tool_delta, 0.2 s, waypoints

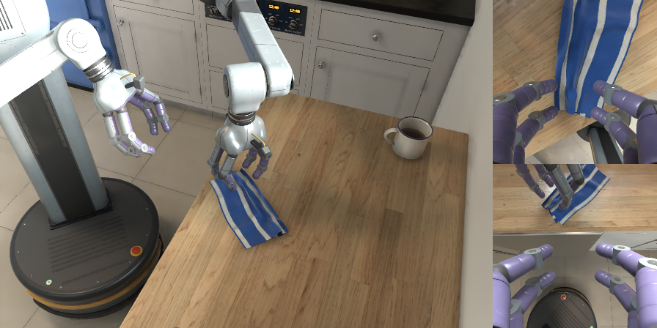R -222 705 750, 46 87 -18, -35 0 -94, 60, tips 22 -39 176, 22 40 176, -22 40 176, -22 -40 176. L -16 802 727, -4 100 -2, -81 -4 -58, 50, tips 22 35 176, 22 -35 176, -22 -35 176, -22 35 176. Camera 1757, 0 73 69, 100 0 0

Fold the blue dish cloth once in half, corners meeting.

R500500500499500500501t500500501i500500500m500500500r500500500 L499500498500500500501t500499500i500500500m500501500r500499500
